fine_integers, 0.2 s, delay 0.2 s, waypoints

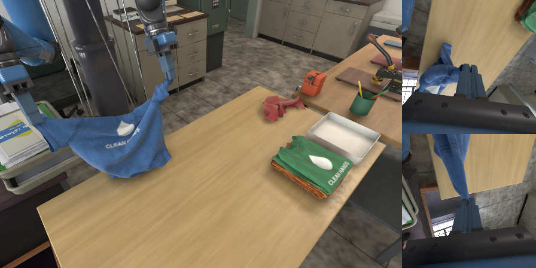R 395 -299 299, 43 2 -90, 88 24 42, 3. L 400 86 299, 42 -1 -91, 86 33 39, 3. Base. Camera 998 -245 650, -59 45 -66, 60 80 0
39481,-29881,29870,17104,21890,4020,250,39967,8580,29873,16072,22514,3456,264,0,0,0

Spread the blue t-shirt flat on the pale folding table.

40626,-29596,30986,17073,21642,4224,364,41181,9248,31025,12238,24113,3096,46,-10,-11,4
